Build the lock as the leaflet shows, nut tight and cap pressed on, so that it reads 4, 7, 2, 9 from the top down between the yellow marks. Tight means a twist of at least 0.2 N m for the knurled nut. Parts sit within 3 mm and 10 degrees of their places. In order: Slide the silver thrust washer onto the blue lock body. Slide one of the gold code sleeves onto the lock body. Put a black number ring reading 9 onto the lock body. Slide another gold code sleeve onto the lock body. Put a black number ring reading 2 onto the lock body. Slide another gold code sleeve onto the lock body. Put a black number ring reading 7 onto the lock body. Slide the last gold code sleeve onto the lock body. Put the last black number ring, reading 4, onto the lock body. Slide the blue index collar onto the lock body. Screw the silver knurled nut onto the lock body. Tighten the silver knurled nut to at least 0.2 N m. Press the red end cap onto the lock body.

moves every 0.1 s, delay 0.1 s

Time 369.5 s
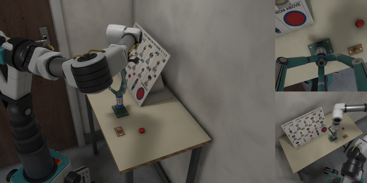C538 R480688492500600497452498412015t500488698i512508699m487508699e469602403

R499500500501513500500
R499500500501513500500i475484488m525485489
R499500500500513500500m524484489
R499500500500513500500
R499500500500514500500i473486488
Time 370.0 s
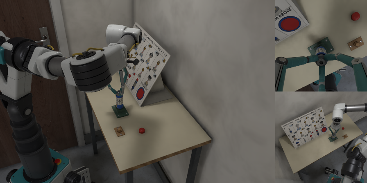C538 R480688492499600497438498421015t500487698i513506699m488509698e468601403

R499500500501514500500
R499500500501512500500i471488488m521481490
hold
Rt500518494i476488490m519486491
Rt500520493i475487489m522486490
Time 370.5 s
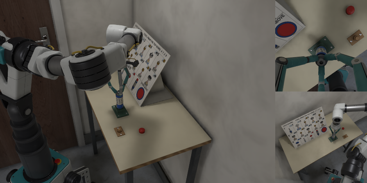C538 R481688493499600498427498432015t500487698i512507699m488507699e467599403

Rt500521493i474485488m524486489
Rt500519494i477487490m521487491
Rt500520493i475486489m523486490
hold
Rt500517494i478488490m520487491
Rt500515495i480490492m517488493
Ri481490492m516489493
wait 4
